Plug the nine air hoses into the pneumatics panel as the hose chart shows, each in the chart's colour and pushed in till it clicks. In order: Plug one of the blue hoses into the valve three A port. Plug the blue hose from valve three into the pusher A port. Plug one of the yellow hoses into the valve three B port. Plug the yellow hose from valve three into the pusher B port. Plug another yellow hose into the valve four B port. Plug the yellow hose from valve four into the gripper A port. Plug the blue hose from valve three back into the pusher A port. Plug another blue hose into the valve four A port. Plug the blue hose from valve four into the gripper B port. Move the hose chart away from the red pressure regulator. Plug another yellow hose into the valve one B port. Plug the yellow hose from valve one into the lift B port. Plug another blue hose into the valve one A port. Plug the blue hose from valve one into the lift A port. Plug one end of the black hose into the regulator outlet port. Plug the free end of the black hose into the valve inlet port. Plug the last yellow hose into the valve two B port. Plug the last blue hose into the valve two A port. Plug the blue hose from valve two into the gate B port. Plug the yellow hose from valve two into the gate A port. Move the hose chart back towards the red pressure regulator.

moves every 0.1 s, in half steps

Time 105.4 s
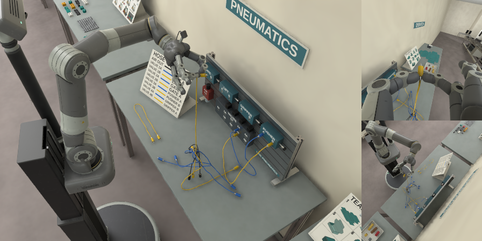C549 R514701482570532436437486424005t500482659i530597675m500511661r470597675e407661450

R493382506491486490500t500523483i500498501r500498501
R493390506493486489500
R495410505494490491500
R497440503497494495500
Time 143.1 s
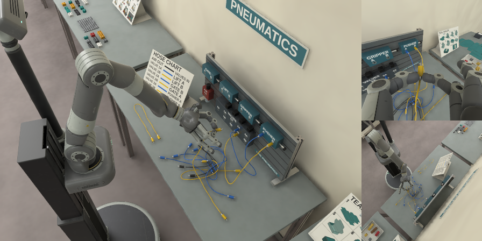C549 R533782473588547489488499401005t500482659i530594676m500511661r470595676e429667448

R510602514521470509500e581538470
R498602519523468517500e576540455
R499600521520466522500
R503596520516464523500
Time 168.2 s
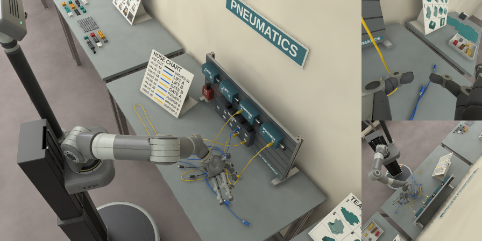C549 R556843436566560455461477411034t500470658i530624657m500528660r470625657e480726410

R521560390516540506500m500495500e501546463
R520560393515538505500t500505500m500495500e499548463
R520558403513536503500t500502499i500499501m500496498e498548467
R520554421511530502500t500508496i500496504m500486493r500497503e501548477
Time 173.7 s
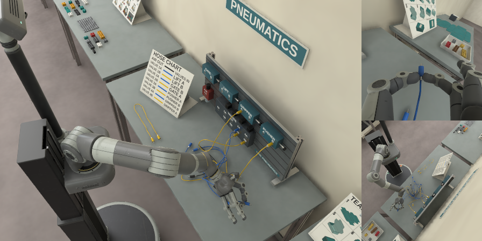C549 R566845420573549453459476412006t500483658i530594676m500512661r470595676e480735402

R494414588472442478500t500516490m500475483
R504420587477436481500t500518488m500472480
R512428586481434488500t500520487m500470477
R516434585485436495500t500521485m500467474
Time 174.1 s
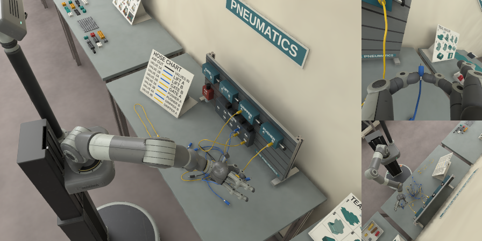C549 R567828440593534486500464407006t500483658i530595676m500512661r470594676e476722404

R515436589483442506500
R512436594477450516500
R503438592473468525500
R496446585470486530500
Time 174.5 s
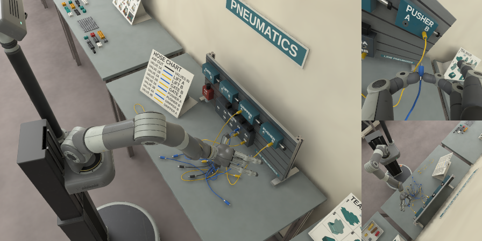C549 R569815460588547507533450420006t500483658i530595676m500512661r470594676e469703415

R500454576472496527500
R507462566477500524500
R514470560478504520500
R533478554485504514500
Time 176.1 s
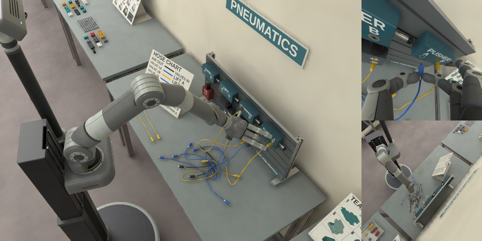C549 R581807482579562497542443430005t500483659i530591678m500512661r470592677e466694450

R514500507503494495500
R519500510503494495500
R519500510
R514500509
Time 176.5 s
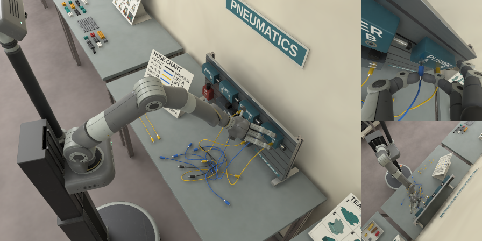C549 R585807484580560500543443430005t500483659i530593677m500512661r470594677e468697449

R510500506501500498500
R506500501506494490500t500512492i500501500m500482489r500501499
R504500499510488483500t500514490m500479486
R504502499514484480500t500516489m500476484
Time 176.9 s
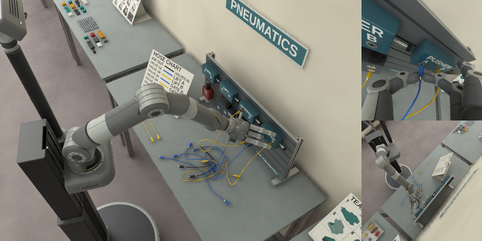C549 R586808484585553508542443430006t500483658i530594677m500512661r470594676e470699443

R502500501515482476500t500518487m500473480
R502498501514482474500t500520486m500470478
R502498501517480475500t500522484m500468475
R505500503517480475500
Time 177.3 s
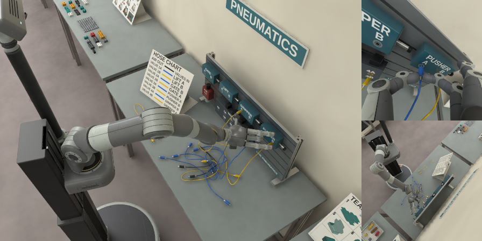C549 R586807484590536524541443429006t500483658i530594677m500512661r470595676e475708425

R505500503514482474500
R508498506511486479500
R508496508509490487500
R511496512504494493500
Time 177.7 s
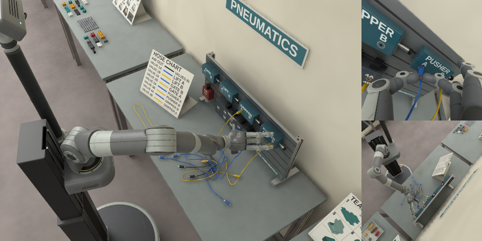C549 R586807484591523534541443429006t500483658i530594677m500512661r470595676e478718414

R515498513
R518498514
R520496514t500521485m500467474
hold
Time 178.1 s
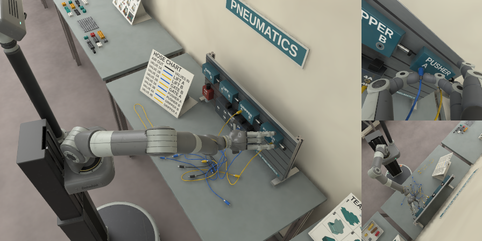C549 R588807485591522534541443429006t500483658i530594677m500512660r470595676e478719414

hold
R510498508t500518489m500472481
R506498507t500507496m500488494
R501498504t500499500m500500501
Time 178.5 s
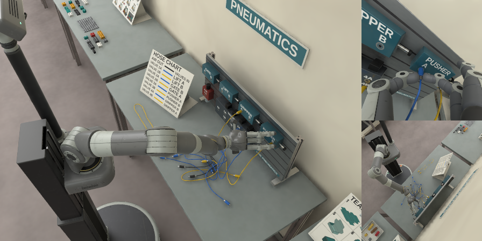C549 R588807485591522534541443429006t500483658i530594677m500512661r470595676e478719413

R494496501t500498500m500502500
R479488499t500496500m500504500
R459480493t500495500m500505500
R438474482497504505500t500489500i500514493m500512500r500513493
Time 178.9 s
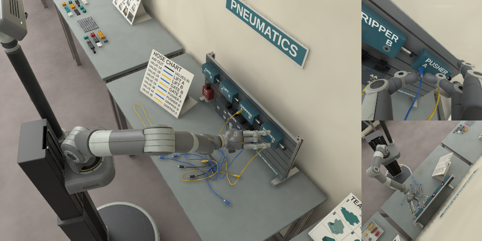C549 R581804484591522534541443429013t500479658i530595677m500516661r470595676e476716412

R425474469495510512500t500490500i500517491m500513499r500520489
R413488455496522517500i500517490
R408510444498536525500i500514490r500515490
R423536444503548530500i500513490m500502500r500512491e474436574
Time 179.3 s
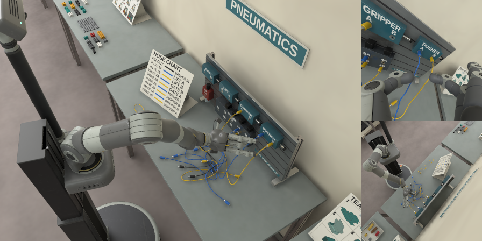C549 R562804473592537515534448422033t500470658i530615665m500527660r470616664e467700413

R440554448509558529500i500511491r500510492e492456605
R451566450512564526500e508488586
R452574446514566523500i500504497
R455580441514566517500
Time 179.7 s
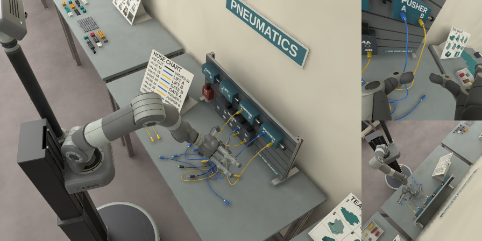C549 R551819460582553480502461408034t500470658i530624657m500527660r470624657e468696430

R462586445514566509500
R470594450514566507500
R475596448515566505500t500503500m500498500e548578530
R478598443519566502500t500506500m500495500e544580512
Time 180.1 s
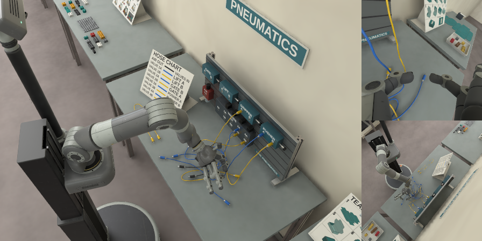C549 R544839448563560451458473413033t500471658i530625657m500527660r470624657e477710437

R482600443523562501500e537576499
R488592451520554499500t500500499m500499499e529570493
R495580460518544498500t500506497i500498502m500489495r500497503e522560489
R503558479512526499500t500499500i500500499m500499500r500501500e515546492
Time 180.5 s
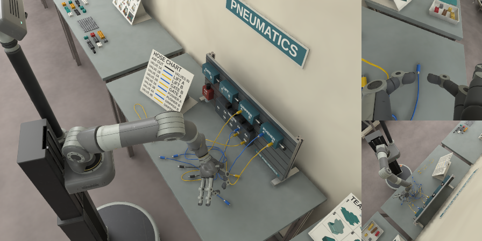C549 R542859438543568440428485432021t500475657i530624658m500520658r470624658e484726436

R512534497506510501500t500506497i500498502m500489496r500497503e510532498
R510516506t500500501i500501499m500504503r500501499
R505506505500500500500i500504496
Ri500503497
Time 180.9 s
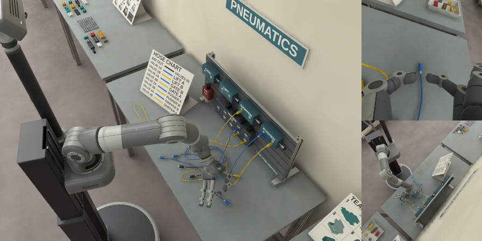C549 R544862438541569440427486434020t500477657i530622659m500521660r470623659e486731436

Ri500503497r500502498
Ri500504496
R500500500r500503497
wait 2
R507514488
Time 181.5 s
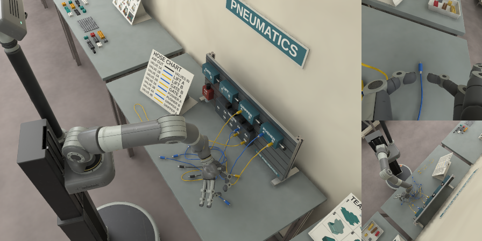C549 R544862438541569440427486433023t500476658i530622659m500522660r470622659e486731436

R515528476500498500500
R520542471
R518546473500498500500i500504496
R511540485e507538486
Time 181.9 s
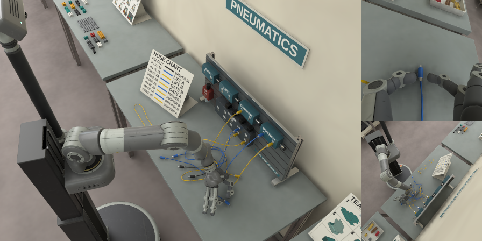C549 R548872432541569440427486433023t500476658i530622659m500522660r470622659e487738434

R503528495e504526493
R500514500i500503497
R498506500
Rt500499501
Rt500503501i500503497m500496500r500502498
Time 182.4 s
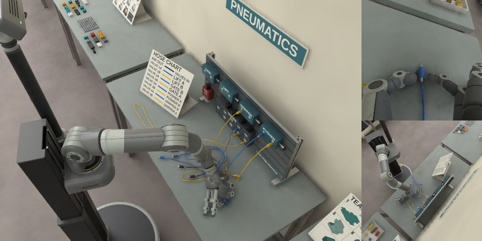C549 R548874432542569441427486433022t500477657i530621660m500522660r470622659e488741434

R498506500500498500500m500495500
Rt500504501m500495500
Rt500503501m500495500
Rt500503501m500495500
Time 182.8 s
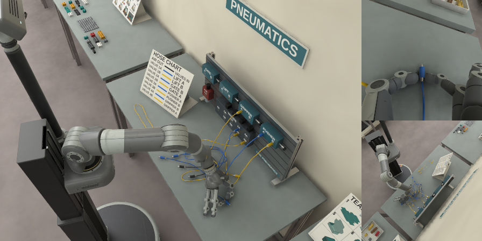C549 R548874432543569441428487432013t500480657i530621661m500517660r470623659e488741434

R498504499m500495500
Rt500503501m500495500
Rt500503501m500501500
Rt500502499m500495497
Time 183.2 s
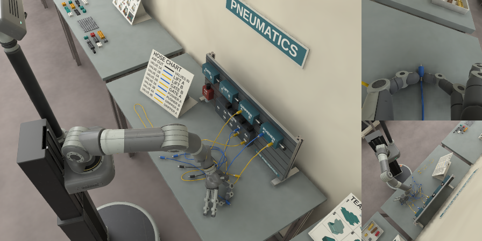C549 R548874432543569441428487432007t500483658i530621661m500513661r470622659e488741434

Ri500502498r500500499
Ri500501499m500493497r500499500
R498496499t500502499
R498484499t500503498i500501499r500499500
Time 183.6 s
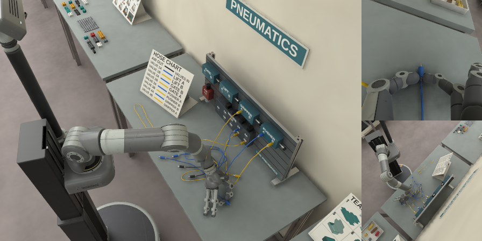C549 R548874432542569441428486432007t500482658i530619662m500512660r470619661e488741434

R502462500t500504498i500501499m500493497
R500448500t500505497i500501499m500492496r500502498
R500452500i500501499m500491496r500503498e491464490
R500466500t500506497i500499500r500502499
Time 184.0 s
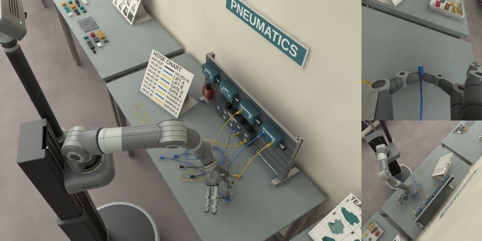C549 R548864432543569441428487432006t500482658i530616664m500512660r470615665e486733432

R500482500t500507497i500499500m500490495r500501499
Ri500499500m500489494r500499501
Rt500508496i500501499m500488494r500497502
Rt500509495m500487493r500495503
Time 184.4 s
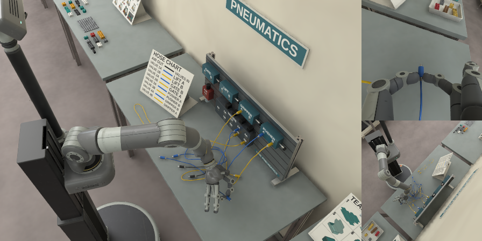C549 R548862432543569441428486432006t500483658i530609669m500512660r470615665e486731432

R500498498i500503498m500486492
R498486499t500510495i500503498m500485492r500494504
R495468497498500499500t500510494i500502498m500485491r500492505
R489438496497496497500
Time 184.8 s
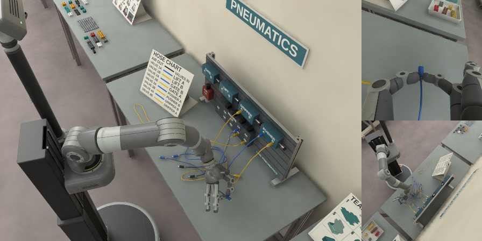C549 R547859432543568441428486432006t500483658i530609669m500512661r470608670e485728432

R484412494495494495500t500511494i500499500m500483490r500494503e471424492
R482392492492494494500t500511493m500482489r500495502e463414490
R480384492492496494500t500512493i500504497r500496502e453408495
R480382492492496494500i500507496m500481488r500497501e444406499
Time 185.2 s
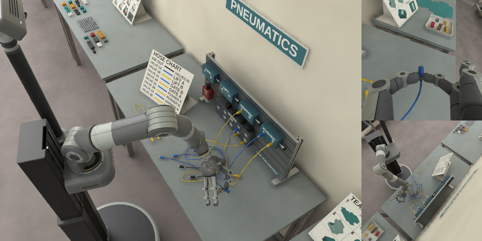C549 R543836431549563440431487429006t500483658i530603673m500512661r470600674e476709430

R482380492492494494500t500513492i500508495m500480488r500501500e438408498
R484380492492494494500i500508494m500480487r500502499e432410500
R486380491492494494500i500506495m500479487r500504498e428416501
R488380495492494494500t500514491m500478486r500503498e422422502
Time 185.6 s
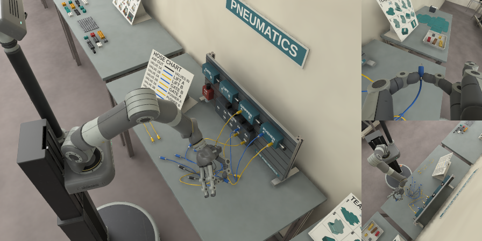C549 R540809429556558440434487426006t500483658i530608670m500512661r470602673e461688430

R489380496492494494500i500505496e417426505
R491380496492494494500t500515490m500477485e411432507
R493378496494494491500e408438510
R495378497494496491500t500516490m500476484e406444512
